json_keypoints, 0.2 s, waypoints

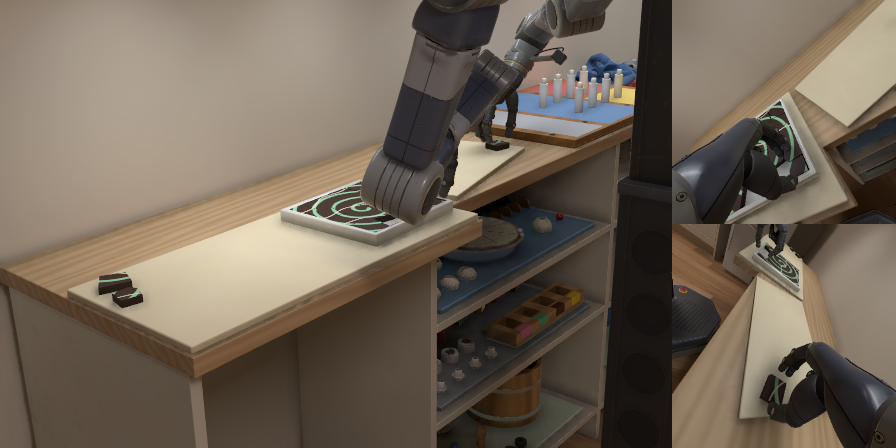R 485 -504 44, 1 1 -100, 24 97 2, 48, tips 15 16 125, 23 78 126, 6 78 125, -10 40 66, -21 39 59. L 343 -68 61, 2 0 -100, -100 -4 -2, 33, tips 14 -23 125, 24 -71 126, 6 -70 125, -10 -40 66, -21 -39 59. Base. Camera -543 1140 532, 64 -69 -34, -74 -67 -4
{"right": {"points": [483.5, -505.7, 164.0, 476.7, -537.0, 43.5, 492.7, -471.3, 44.6], "thumb": [15.2, 15.6, 124.7], "index": [23.5, 78.3, 125.7], "middle": [6.4, 78.1, 125.2], "ring": [-10.1, 39.8, 66.4], "little": [-20.8, 39.4, 59.4]}, "left": {"points": [339.7, -68.3, 181.2, 316.1, -69.3, 60.6, 369.1, -67.3, 61.8], "thumb": [14.3, -22.6, 124.8], "index": [23.6, -71.0, 125.8], "middle": [6.2, -70.4, 125.3], "ring": [-10.0, -40.1, 66.1], "little": [-20.9, -39.5, 59.2]}, "base": [0.0, 0.0, 0.000]}

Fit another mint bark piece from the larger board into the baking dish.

{"right": {"points": [483.1, -506.0, 164.0, 477.0, -537.2, 43.4, 492.6, -471.2, 44.6], "thumb": [15.1, 15.3, 124.7], "index": [23.5, 79.0, 125.7], "middle": [6.5, 78.0, 125.2], "ring": [-10.2, 39.7, 66.5], "little": [-21.4, 39.4, 59.5]}, "left": {"points": [352.3, -11.0, 200.5, 328.5, -15.1, 80.0, 381.3, -6.0, 81.1], "thumb": [14.4, -22.3, 124.8], "index": [23.6, -70.9, 125.8], "middle": [6.2, -70.5, 125.3], "ring": [-10.1, -40.0, 65.5], "little": [-20.7, -39.5, 59.2]}, "base": [-0.2, 0.0, 0.000]}
